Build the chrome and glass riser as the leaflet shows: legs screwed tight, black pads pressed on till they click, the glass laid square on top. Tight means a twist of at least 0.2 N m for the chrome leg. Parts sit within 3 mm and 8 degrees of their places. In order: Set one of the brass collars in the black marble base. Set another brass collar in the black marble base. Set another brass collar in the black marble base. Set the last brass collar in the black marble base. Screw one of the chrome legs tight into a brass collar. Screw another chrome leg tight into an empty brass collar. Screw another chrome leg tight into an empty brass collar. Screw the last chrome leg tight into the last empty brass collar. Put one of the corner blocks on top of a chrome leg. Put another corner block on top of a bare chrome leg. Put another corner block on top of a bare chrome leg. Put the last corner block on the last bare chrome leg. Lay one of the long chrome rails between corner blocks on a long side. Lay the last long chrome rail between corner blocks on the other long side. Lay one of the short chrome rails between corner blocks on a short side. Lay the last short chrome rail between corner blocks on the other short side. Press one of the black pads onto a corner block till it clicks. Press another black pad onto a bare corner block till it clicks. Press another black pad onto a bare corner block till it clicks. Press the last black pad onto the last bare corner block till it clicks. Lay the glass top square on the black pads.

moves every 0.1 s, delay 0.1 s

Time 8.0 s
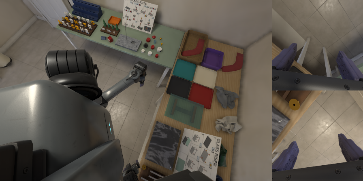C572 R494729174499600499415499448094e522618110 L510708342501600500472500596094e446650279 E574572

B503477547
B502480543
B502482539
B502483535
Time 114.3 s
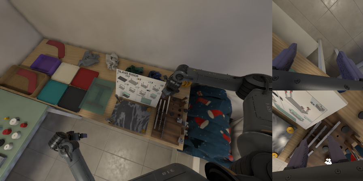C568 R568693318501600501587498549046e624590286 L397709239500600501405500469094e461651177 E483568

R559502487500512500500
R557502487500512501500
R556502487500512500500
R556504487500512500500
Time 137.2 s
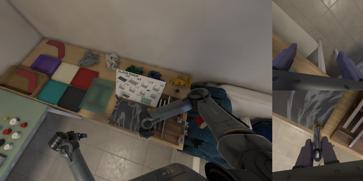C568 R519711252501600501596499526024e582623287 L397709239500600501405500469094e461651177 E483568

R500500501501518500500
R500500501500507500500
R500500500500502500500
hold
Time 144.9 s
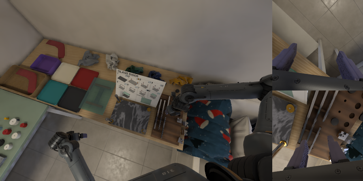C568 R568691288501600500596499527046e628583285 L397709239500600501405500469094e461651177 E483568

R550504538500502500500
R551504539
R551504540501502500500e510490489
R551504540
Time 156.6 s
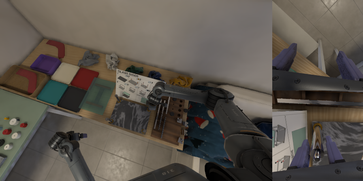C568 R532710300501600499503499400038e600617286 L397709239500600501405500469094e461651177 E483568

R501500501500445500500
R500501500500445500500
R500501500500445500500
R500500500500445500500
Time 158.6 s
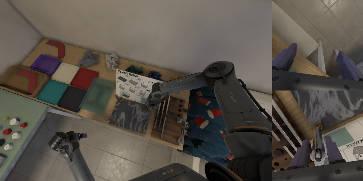C568 R533710300498600500409499541038e587590305 L397709239500600501405500469094e461651177 E483568

R500500500500493500500
hold
hold
hold
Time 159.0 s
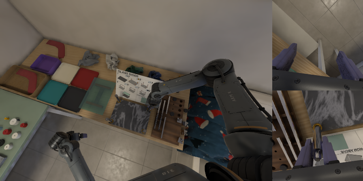C568 R533710300498600500405499532024e586590305 L397709239500600501405500469094e461651177 E483568

hold
R500500500500524500500
R500500499500547500500
R500501499500555500500
R500501499500555500500e509512494
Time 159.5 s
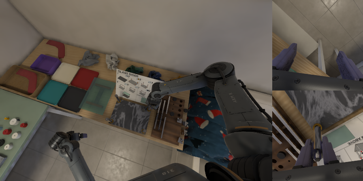C568 R533710300499600500429499570024e588593304 L397709239500600501405500469094e461651177 E483568

R500501500500555500500
R500500500500555500500
R500500500500555500500
R499500500500555500500
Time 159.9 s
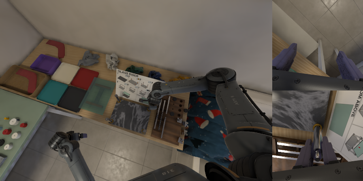C568 R533710300499600501505499600024e593598301 L397709239500600501405500469094e461651177 E483568

R500500500500556500500
R500500500500556500500
R500500500500555500500
R500500500500555500500e504509493
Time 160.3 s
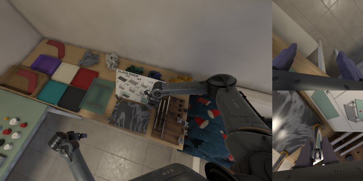C568 R533710300501600501584499554024e597605296 L397709239500600501405500469094e461651177 E483568

R500500500500555500500
R500500500500555500500
R500500500500555500500
R500500501500555500500
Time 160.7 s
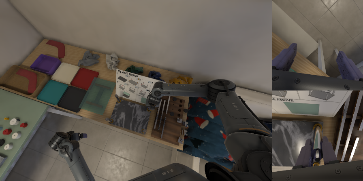C568 R533711300501600500596499474024e598610292 L397709239500600501405500469094e461651177 E483568

R500500501500555500500
R500500501500556500500
R500500500500556500500e503508493
R500500500500555500500
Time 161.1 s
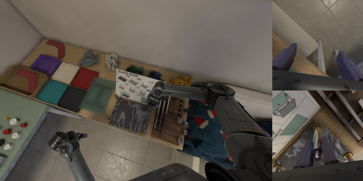C568 R533711300501600499544499410024e600615288 L397709239500600501405500469094e461651177 E483568

R500500500500555500500
R501500500500555500500
R501500500500555500500
R501500500500556500500
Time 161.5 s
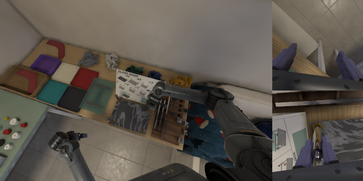C568 R533711300500600499473499404024e601618285 L397709239500600501405500469094e461651177 E483568

R500500500500555500500
R500500500500555500500e500508493
R500500500500556500500
R501500500500556500500
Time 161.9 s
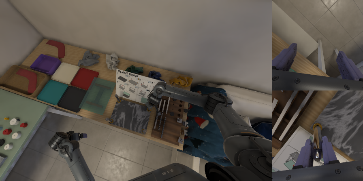C568 R533711300499600499406499466024e601623280 L397709239500600501405500469094e461651177 E483568

R501500500500555500500
R501501500500551500514
R501501500500536500500
R500501500500518500500
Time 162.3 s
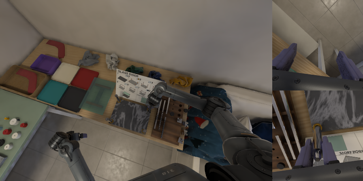C568 R533711300499600500407499536024e600627276 L396709239500600501405500469094e461651177 E483568

R500501500500507500500
hold
hold
hold
hold
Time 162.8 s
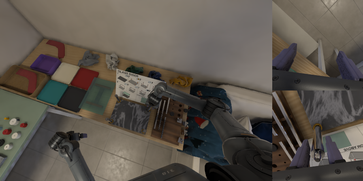C568 R533711300499600500409499542038e600628276 L397709239500600501405500469094e461651177 E483568

R500499500500476500500
R500499500500453500500e502489511
R500500500500445500500
R500500500500445500500
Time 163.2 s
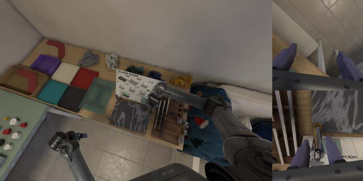C568 R533711300499600499400499498038e601626278 L397709239500600501405500469094e461651177 E483568

R500500500500445500500
R501500500500445500500
R500500500500444500500
R500500500500444500500
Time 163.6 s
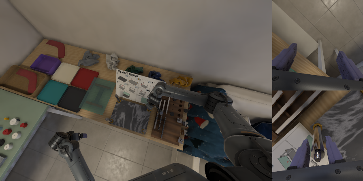C568 R533711300500600499435499424038e601621282 L397709239500600501405500469094e461651177 E483568

R500500500500445500500e499488511
R500500500500445500500
R500500501500445500500
R500500500500445500500
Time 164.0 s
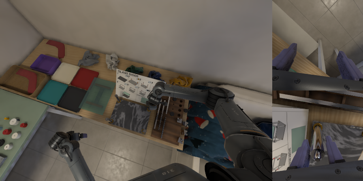C568 R532711300501600499524499403038e600616287 L397709239500600501405500469094e461651177 E483568

R500500499500445500500
R500500499500444500500
R500500500500445500500e497487510
R500500500500445500500
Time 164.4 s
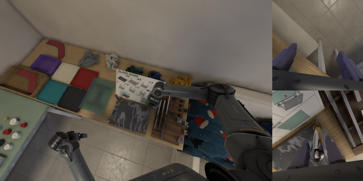C568 R532711300501600500583499444038e599613290 L397709239500600501405500469094e461651177 E483568

R500499501500445500500
R500499500500445500500
R500499500500444500500
R500500500500445500500
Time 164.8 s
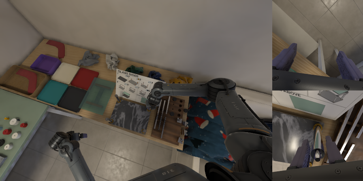C568 R533711300501600501597499525038e597608294 L397709239500600501405500469094e461651177 E483568

R500500500500445500500
R500500499500444500500e493486510
R500500500500445500500
R500500501500445500500
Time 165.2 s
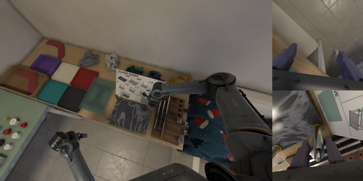C568 R533711300500600502546499589038e595602298 L397709239500600501405500469094e461650177 E483568

R500500500500445500500
R499500500499445500500
R499500500499444500500
R500499500500445500500
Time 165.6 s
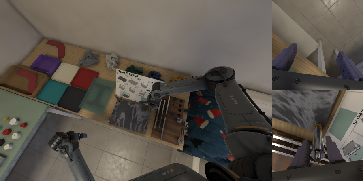C568 R533711300499600501464499593038e591597301 L397709239500600501405500469094e461651177 E483568

R501500500500445500500
R501500500500448500475e487484508
R500500500500464500500
R500500500500482500500
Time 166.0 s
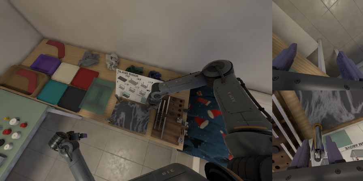C568 R533711300499600500409499541038e586591305 L397709239500600501405500469094e461651177 E483568

R500500500500494500500
hold
hold
hold
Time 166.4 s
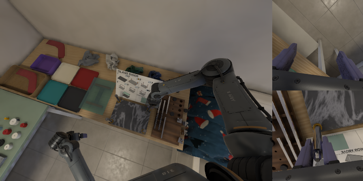C568 R533711300499600500405499532024e585589305 L397709239500600501405500469094e461651177 E483568

hold
R500500500500523500500
R500499500500546500500
R500500500500553500500
R500500500500553500500
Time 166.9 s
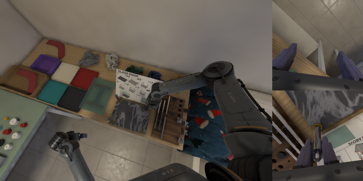C568 R533711300499600500436499577024e589594303 L397709239500600501405500469094e461651177 E483568

R500500500500554500500
R500501500500555500500
R500501500500555500500
R500501500500554500500
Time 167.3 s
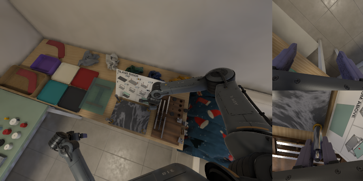C568 R533711300500600501503499600024e592598301 L397709239500600501405500469094e461651177 E483568

R501501500500554500500
R501501500500554500500
R501501500500554500500e506509493
R501501500500554500500
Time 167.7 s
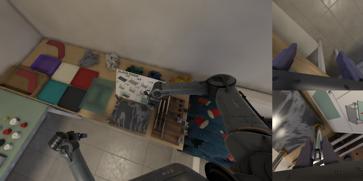C568 R533711300500600501581499558024e596605296 L397709239500600501405500469094e461651177 E483568

R501500500500555500500
R501500499500555500500
R501500499500554500500
R501500499500554500500
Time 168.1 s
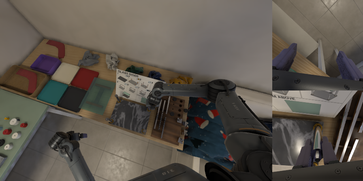C568 R533711300501600500599499489024e598609293 L397709239500600501405500469094e461651177 E483568

R501500499500554500500
R500500499500554500500e503509493
R500500499500554500500
R500500499500554500500
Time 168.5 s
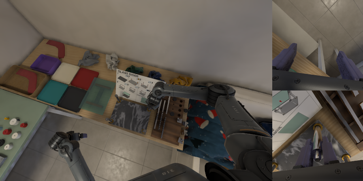C568 R532711300501600500560499420024e600613289 L397709239500600501405500469094e461650177 E483568

R500500499500554500500
R500500499500554500500
R500500500500554500500
R500501500500555500500e500508493
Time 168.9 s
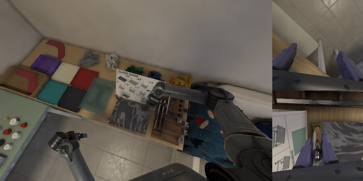C568 R532711300500600499471499404024e601619284 L397709239500600501405500469094e461651177 E483568

R500500499500554500500
R500500499500554500500
R500500499500554500500
R500500499500554500500
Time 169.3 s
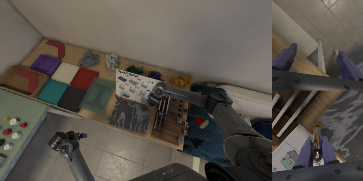C568 R533711300499600499410499456024e601623280 L397709239500600501405500469094e461651177 E483568

R500500499500555500500
R500500499500552500500
R500500499500539500500
R500500500500524500500
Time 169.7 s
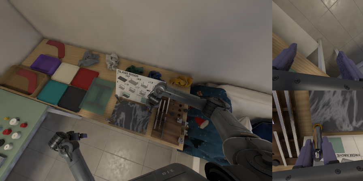C568 R533711300499600500404499527024e600627276 L397709239500600501405500469094e461651177 E483568

R500500500500512500500
hold
hold
R500500500500501500515
R500500500500501500514
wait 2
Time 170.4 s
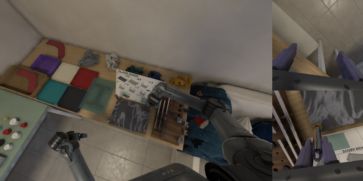C568 R533711300499600500407499536024e600628276 L397709239500600501405500469094e461651177 E483568

hold
hold
hold
hold
R500500500500477500500e502493507
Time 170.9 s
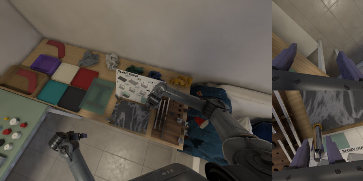C568 R533711300499600500407499537038e600628276 L397709239500600501405500469094e461651177 E483568

R501500500500455500500
R501500501500448500500
R500500499500447500500
R499499500500447500500
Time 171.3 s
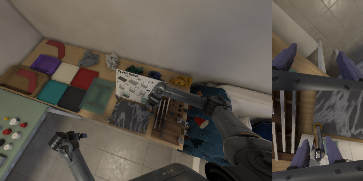C568 R533711300499600499401499484038e601625279 L397709239500600501405500469094e461651177 E483568

R500500500500446500500
R500500501500447500500
R500500500500450500475e499489511
R500500500500465500500
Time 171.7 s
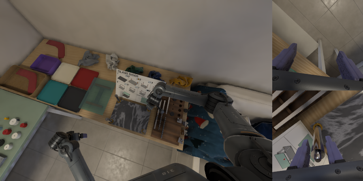C568 R533711300500600499444499417038e601621283 L397709239500600501405500469094e461651177 E483568

R501500499500482500500
R500500499
R500500500500499500500
hold
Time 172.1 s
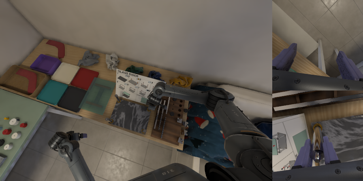C568 R533711300500600499475499403024e601618285 L397709239500600501405500469094e461651177 E483568

hold
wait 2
R499500500500510500500
R499500500500520500500
R499500500500524500500
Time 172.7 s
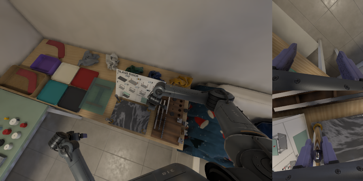C568 R533711300500600499470499405024e601619285 L397709239500600501405500469094e461651177 E483568

R500500500500498500500
R500500500
hold
hold
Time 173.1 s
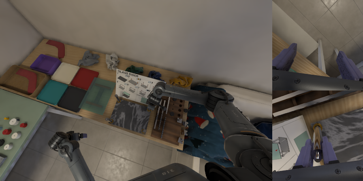C568 R533711300500600499462499407024e601619284 L397709239500600501405500469094e461651177 E483568

hold
R500500500500499500516
hold
hold
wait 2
